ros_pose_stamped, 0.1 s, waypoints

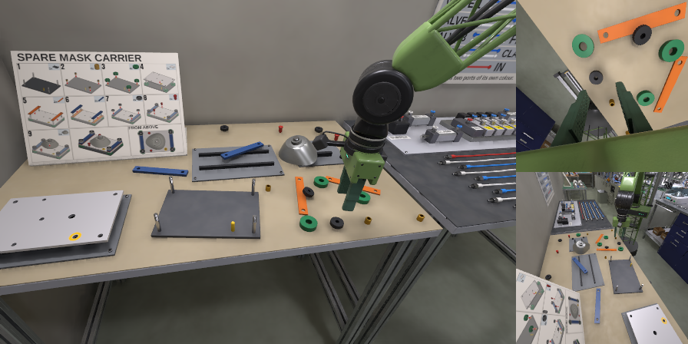R 861 89 70, 1 0 -100, 44 -90 0, 45. Base. Camera 832 571 446, 37 -72 -58, -87 -49 6
pose: {position: {x: 0.8608, y: 0.0894, z: 0.0701}, orientation: {x: -0.974, y: -0.226, z: -0.004, w: 0.000}}
gripper: {position: 0.0454}
base: {forward: 0.0000, left: 0.0000, turn_left: 0.000}

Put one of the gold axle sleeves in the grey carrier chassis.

pose: {position: {x: 0.8136, y: 0.0601, z: 0.0435}, orientation: {x: -0.949, y: -0.315, z: 0.000, w: 0.002}}
gripper: {position: 0.0247}
base: {forward: -0.0002, left: -0.0001, turn_left: 0.000}
